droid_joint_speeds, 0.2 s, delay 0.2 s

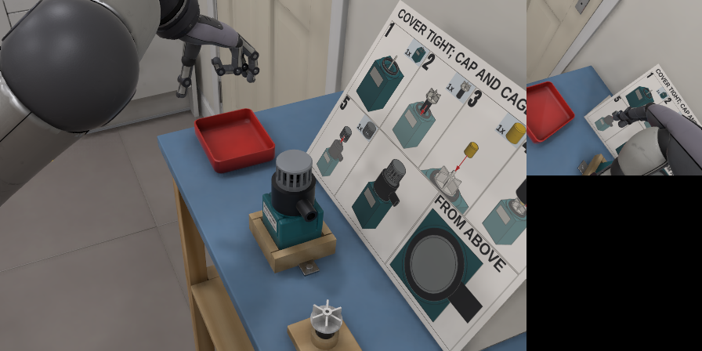R joints 135 23 64 106 -89 -67 82, 490 29 211, 0 0 -100, 100 -1 0, 81, tips 13 -11 103, 20 89 104, 5 89 105, -9 34 55. Torso joints 705. Base. Camera 216 -624 649, 36 67 -65, 88 -47 0

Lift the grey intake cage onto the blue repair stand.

[0.01, 0.01, 0.00, 0.01, 0.00, 0.00, 0.01, 0.00, 0.000, 0.000, 0.000, 0.000, 0.000, 0.000, 0.000, 0.000, 0.000, 0.000, 0.000, 0.000, 0.000, 0.088, -0.160, -0.17]
